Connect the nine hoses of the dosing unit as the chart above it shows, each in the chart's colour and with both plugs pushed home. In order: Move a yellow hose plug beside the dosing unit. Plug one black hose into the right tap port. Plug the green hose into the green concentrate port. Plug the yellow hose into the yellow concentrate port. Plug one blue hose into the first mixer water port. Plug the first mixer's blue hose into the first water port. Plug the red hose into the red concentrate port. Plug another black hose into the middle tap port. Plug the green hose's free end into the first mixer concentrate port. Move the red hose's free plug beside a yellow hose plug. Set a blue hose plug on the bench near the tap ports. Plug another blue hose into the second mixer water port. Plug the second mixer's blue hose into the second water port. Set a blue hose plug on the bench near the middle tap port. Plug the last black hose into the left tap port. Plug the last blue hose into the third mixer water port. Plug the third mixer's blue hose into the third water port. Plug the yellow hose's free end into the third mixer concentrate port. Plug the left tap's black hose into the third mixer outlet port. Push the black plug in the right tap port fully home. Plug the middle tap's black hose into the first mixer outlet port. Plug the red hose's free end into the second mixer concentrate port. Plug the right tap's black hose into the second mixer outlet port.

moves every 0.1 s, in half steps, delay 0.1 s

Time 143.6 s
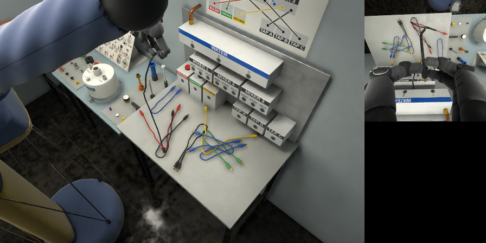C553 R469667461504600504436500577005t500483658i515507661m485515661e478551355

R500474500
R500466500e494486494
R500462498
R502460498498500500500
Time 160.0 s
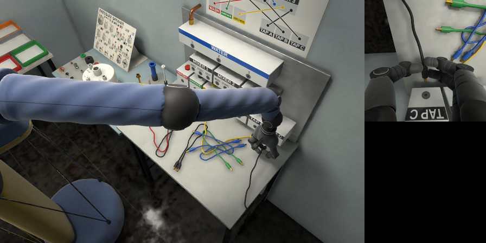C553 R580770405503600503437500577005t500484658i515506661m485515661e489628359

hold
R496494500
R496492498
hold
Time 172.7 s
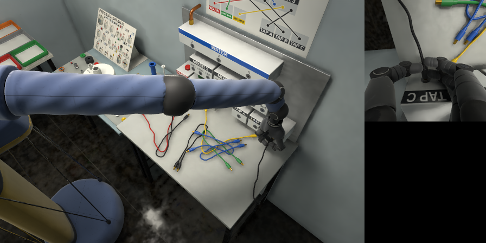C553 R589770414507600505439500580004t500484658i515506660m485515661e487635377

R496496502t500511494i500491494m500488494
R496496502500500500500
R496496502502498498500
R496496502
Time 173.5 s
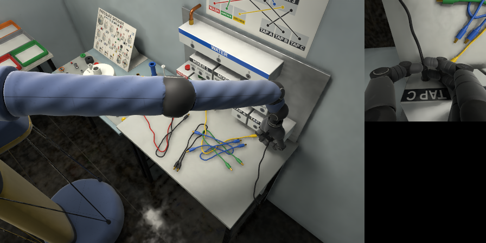C553 R590770415508599506438500579004t500484658i515505660m485515661e487635375

hold
hold
R498494506500500498500
R494494500500500500500
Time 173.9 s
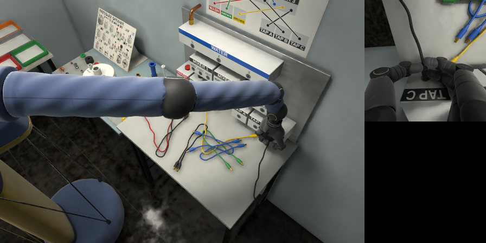C553 R590770415509599506438501579004t500484658i515505660m485515661e487634373

hold
hold
hold
hold
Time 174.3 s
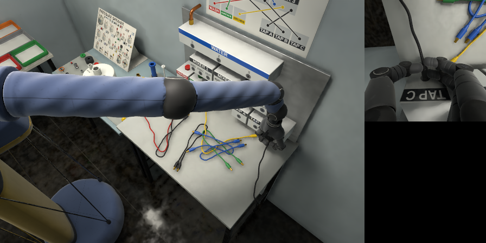C553 R590770415509599506438501579004t500484658i515505660m485515661e488634372

hold
R498494502
R498494504
R500494506
hold
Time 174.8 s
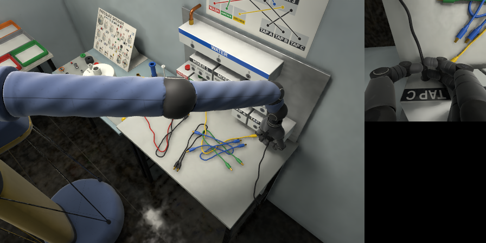C553 R590769415509599506438501579004t500484658i515505660m485515661e487634373

hold
R500496506
hold
hold
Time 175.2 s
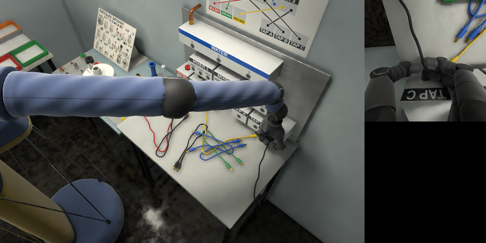C553 R590770415509599506438501579004t500484658i515505660m485515661e487635374

hold
hold
hold
R500494506
hold
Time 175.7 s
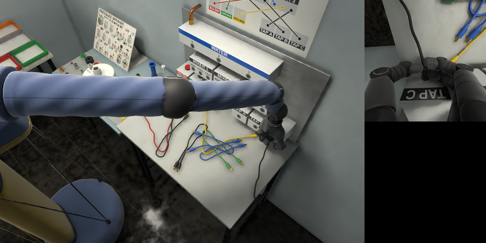C553 R590770415510599507438501579004t500484658i515505660m485515661e487635374

hold
R498494504
hold
hold
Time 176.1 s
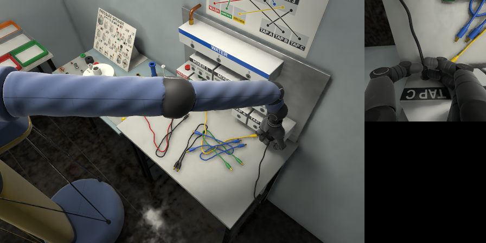C553 R591770415510599507438501578004t500484658i515505660m485515661e487635374

R496494500500500500500
R496494502
R496494504498502500500
hold
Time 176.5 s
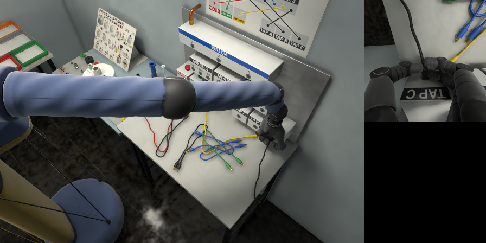C553 R591770415510599507437501578004t500484658i515505660m485515661e487634373

R496494504
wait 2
R496494500
R494494500
hold
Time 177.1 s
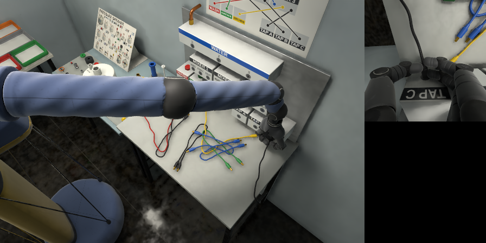C553 R590770415510599506438501578004t500484658i515505660m485515661e487634373

R494494500
R494494498
R492494498
hold
hold
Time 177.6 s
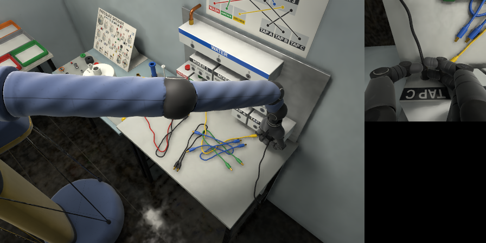C553 R590769415510599506438501578004t500484658i515505660m485515661e488634372

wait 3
R492494496
hold
hold
R494494500
hold
hold
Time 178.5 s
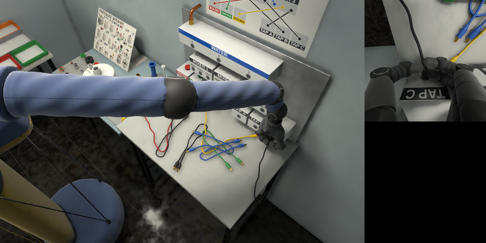C553 R590769416510599506438501578004t500484658i515505660m485515661e488634373

hold
R494494498t500511494i500492495
Rt500508495i500496496m500492495
R494496496t500501499i500506499m500499498
Rt500494501i500514500m500506499
Rt500493501i500515500m500506499
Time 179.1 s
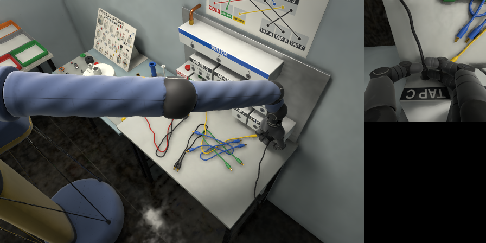C553 R590769415510599506438501578006t500483658i515509659m485516661e488634373

R494496498t500492501m500506499
Rt500497500m500504500
Rm500502500
hold
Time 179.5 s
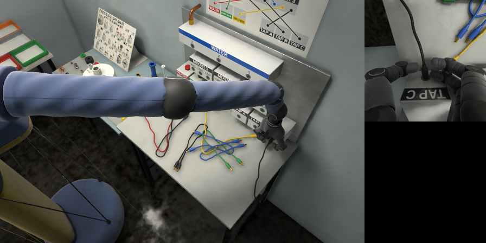C553 R590770415510599506438501579023t500476659i515522660m485522660e488634373

Rm500500501
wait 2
R494492498m500499500
R494488498
R492484498
R490482496
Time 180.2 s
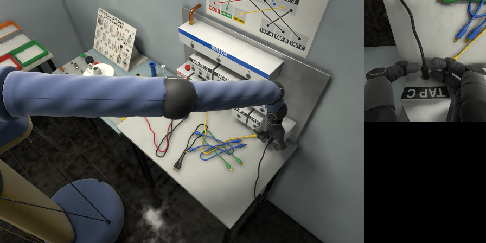C553 R590769415510599506438501579023t500477659i515522660m485522660e488633372

R492476494
R492474492
R488474492
R486476490
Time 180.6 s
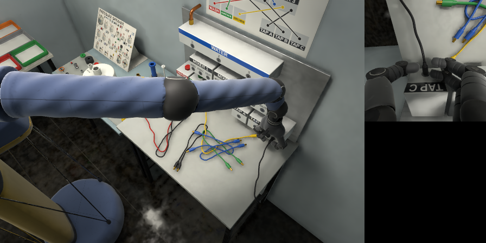C553 R589764414510599506438501579023t500477659i515522660m485521660e489629368

R486476490
R482478490
R480480486
R482480486
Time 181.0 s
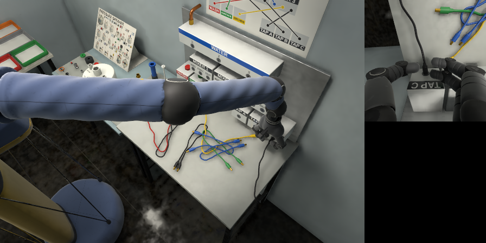C553 R587761412510599506438502579023t500477659i515522660m485521660e489625361

R486482488
R488484490
R490488492
R492490494
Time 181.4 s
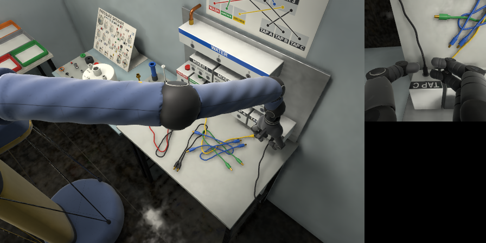C553 R584758410510599506438502579023t500477659i515522660m485521660e489622355

hold
hold
hold
R488494496500506500500t500499500m500501500
R478492494500510502500
